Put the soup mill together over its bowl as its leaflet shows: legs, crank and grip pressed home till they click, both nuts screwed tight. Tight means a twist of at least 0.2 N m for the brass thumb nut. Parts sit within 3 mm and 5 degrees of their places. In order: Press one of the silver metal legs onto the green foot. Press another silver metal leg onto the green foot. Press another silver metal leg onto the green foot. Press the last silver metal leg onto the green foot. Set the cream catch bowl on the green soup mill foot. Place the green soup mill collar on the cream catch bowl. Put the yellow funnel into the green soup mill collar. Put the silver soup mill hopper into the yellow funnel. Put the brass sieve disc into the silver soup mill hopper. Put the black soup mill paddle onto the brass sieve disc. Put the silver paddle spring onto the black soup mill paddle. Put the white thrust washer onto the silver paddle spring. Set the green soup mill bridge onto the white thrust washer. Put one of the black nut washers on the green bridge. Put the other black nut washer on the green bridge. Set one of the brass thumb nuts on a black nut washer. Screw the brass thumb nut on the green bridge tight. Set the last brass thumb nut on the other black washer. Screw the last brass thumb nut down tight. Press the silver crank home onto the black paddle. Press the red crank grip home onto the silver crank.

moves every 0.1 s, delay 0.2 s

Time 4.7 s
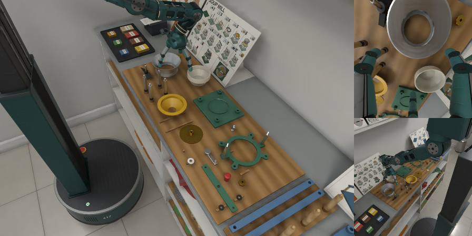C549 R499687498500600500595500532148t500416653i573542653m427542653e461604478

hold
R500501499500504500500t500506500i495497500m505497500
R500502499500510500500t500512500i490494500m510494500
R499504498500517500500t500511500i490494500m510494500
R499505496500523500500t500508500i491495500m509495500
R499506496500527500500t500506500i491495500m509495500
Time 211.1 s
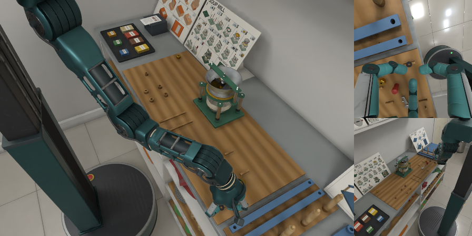C549 R537699327500600500405500531028t500477637i519511636m481511636e467647370

hold
R500500501500495500500
R502501504500489500500
R503501506501486499500
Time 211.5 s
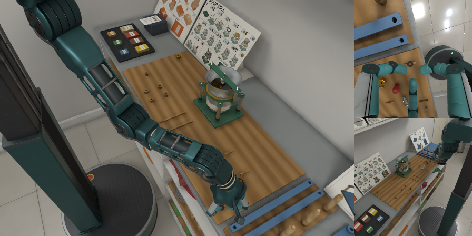C549 R537699328500600500403500526028t500477637i519511636m481511636e466647370

R502502506501485499500
R501509505500486500500
R502517504500489500500
R502524502500494500500
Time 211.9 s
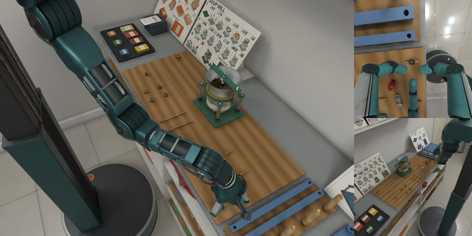C549 R538700330500600500400500508028t500477637i519511636m481511636e467646369

R500528500
R499525500
R499518500
R500508500
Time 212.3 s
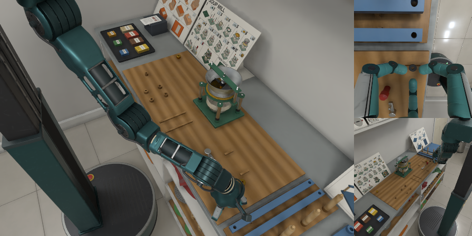C549 R539711331500600500400500502028t500477637i519511636m481511636e467646369

R500503501
hold
hold
Rt500503500i498499500m502499500
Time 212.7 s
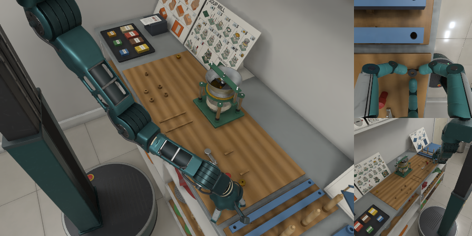C549 R539713331500600500400500502028t500477637i519511636m481511636e468645369

Rt500506500i496498500m504498500
Rt500501500i496497500m504498500
Rt500499499i495497500m504498500
Ri496497500m504498500
Ri496497500m504498500
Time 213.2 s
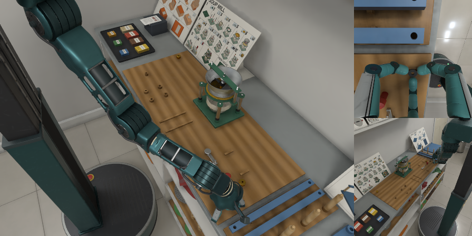C549 R539713331500600500400500502021t500479637i515509636m484509636e468645369

Ri496497500m504497500
Ri496497500m504497500
Ri496497500m504497500
Ri496497500m504497500
